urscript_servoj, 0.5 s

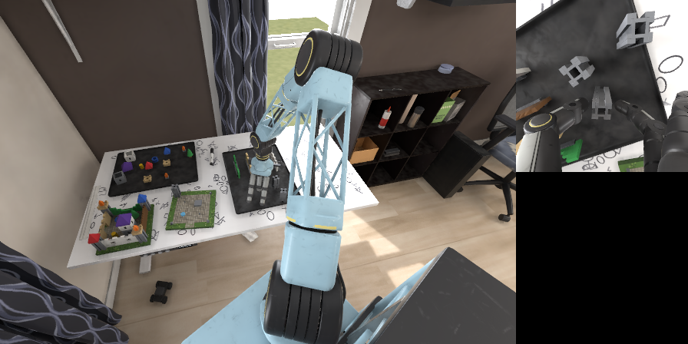R joints 50 48 23 109 -35 30 -131, 589 -330 57, 0 0 -100, -61 79 0, 44, tips 0 -35 176, 30 123 159, 0 32 178, -30 125 157. Torso joints 480. Base. Camera 3 153 923, 55 -43 -72, -62 -79 0
servoj([0.8700, 0.8345, 0.3976, 1.9082, -0.6133, 0.5177, -2.2782])
rq_move(181)
set_thumb([0.000, -0.035, 0.176])
set_index([0.030, 0.123, 0.159])
set_middle([0.000, 0.032, 0.178])
set_ring([-0.030, 0.125, 0.157])
set_torso([0.480])
set_base([0.000, 0.000, 0.0000])

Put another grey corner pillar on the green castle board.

rq_move(214)
set_thumb([0.000, -0.025, 0.175])
set_index([0.030, 0.121, 0.159])
set_middle([0.000, 0.019, 0.176])
set_ring([-0.030, 0.123, 0.159])
